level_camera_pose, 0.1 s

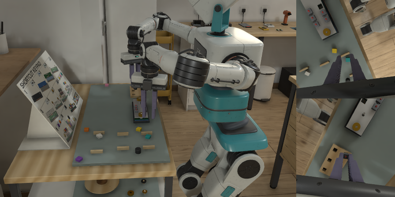R -59 569 1392, 0 100 0, -90 0 -44, 15. L 9 554 1045, 0 100 1, 98 0 -21, 26. Base. Camera 653, 0 42 91, 100 -1 0
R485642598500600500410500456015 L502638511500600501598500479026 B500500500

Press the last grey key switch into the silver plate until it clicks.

R489641584500600500405500468009 L504639501500600500596500472026
